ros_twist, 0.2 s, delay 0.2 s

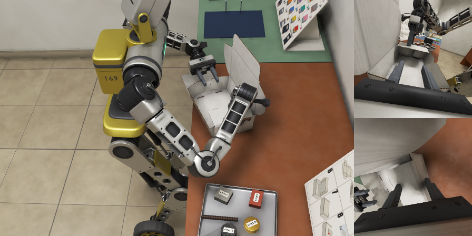R 368 -27 88, -11 37 -92, 25 -89 -39, 61. L 263 157 98, 40 -91 -14, -91 -40 0, 46. Base. Camera 298 -1066 1221, -11 67 -74, 99 8 -7

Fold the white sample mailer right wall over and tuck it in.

right_twist: {linear: {x: 0.000, y: 0.000, z: 0.000}, angular: {x: 0.00, y: 0.00, z: 0.00}}
right_gripper: {position: 0.061}
left_twist: {linear: {x: 0.001, y: 0.001, z: -0.019}, angular: {x: -0.03, y: 0.02, z: -0.05}}
left_gripper: {position: 0.040}
cmd_vel: {linear: {x: 0.000, y: 0.000}, angular: {z: 0.00}}
